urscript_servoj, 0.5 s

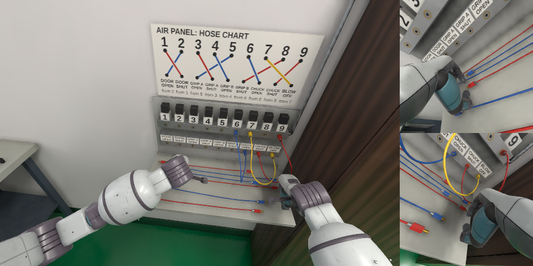R joints 61 40 -53 90 35 -58 23, 828 -225 37, 14 -12 -98, 95 31 10, 13, tips 24 35 133, 26 81 135, 9 55 93. L joints 41 24 -34 107 -7 -101 53, 699 206 32, 1 19 -98, -87 -48 -10, 12, tips 24 -35 133, 26 -81 135, 9 -54 93. Torso joints 537. Base. Camera 276 -102 708, 70 35 -63, 48 -88 4
servoj([1.0623, 0.7061, -0.9168, 1.5765, 0.6063, -1.0148, 0.3966]) # right
rq_move(228) # right
set_thumb([0.024, 0.035, 0.133]) # right
set_index([0.026, 0.081, 0.135]) # right
set_middle([0.009, 0.055, 0.093]) # right
servoj([0.7194, 0.4141, -0.5916, 1.8677, -0.1247, -1.7705, 0.9278]) # left
rq_move(229) # left
set_thumb([0.024, -0.035, 0.133]) # left
set_index([0.026, -0.081, 0.135]) # left
set_middle([0.009, -0.054, 0.093]) # left
set_torso([0.537])
set_base([0.000, 0.000, 0.0000])

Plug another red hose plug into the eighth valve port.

servoj([1.1131, 0.6132, -0.9273, 1.4332, 0.6026, -0.9863, 0.3440]) # right
rq_move(227) # right
servoj([0.7190, 0.4142, -0.5909, 1.8676, -0.1237, -1.7700, 0.9278]) # left
set_index([0.025, -0.081, 0.135]) # left
